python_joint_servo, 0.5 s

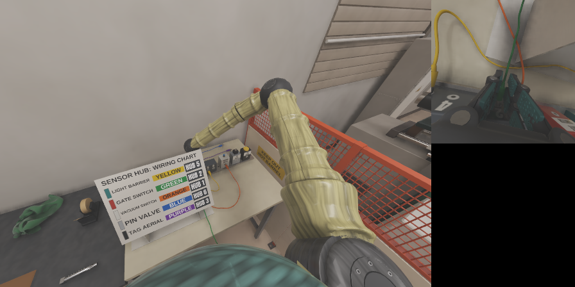R joints 106 31 42 102 -62 -49 48, 671 -132 926, -22 15 -96, 1 99 15, 14. Torso joints 819. Base. Camera 127 -36 1677, 69 -32 -65, -42 -91 0
arm.servo_j([1.842, 0.541, 0.726, 1.774, -1.086, -0.852, 0.840])
arm.gripper.move(0.014)
torso.move(0.819)
base.move(0.000, 0.000, 0.000)

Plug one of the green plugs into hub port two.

arm.servo_j([1.843, 0.540, 0.725, 1.772, -1.087, -0.852, 0.843])
arm.gripper.move(0.000)
